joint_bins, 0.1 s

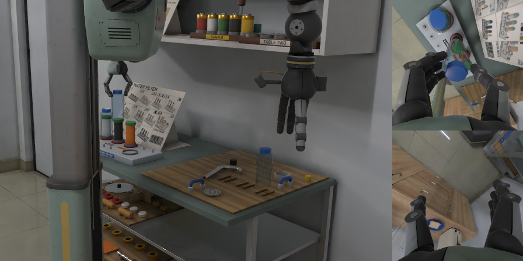R joints 116 53 -126 115 -70 7 59, 467 -300 363, 0 0 -100, 0 100 0, 126, tips 0 -75 145, 23 74 147, 0 74 147, -23 74 147. L joints -24 45 108 47 56 -104 38, -154 802 263, 3 -3 -100, 96 28 2, 53, tips 0 34 145, 23 -28 146, 0 -37 147, -23 -31 146. Torso joints 947. Base. Camera 288 -1331 614, -4 97 -23, 100 4 2

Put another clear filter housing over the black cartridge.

128 128 128 128 128 128 128 255 128 128 128 128 128 128 128 128 128 128 128 128 131 129 131 124 125 135 129 78 128 128 128 128 128 128 128 128 128 128 128 128 128 128 128 128
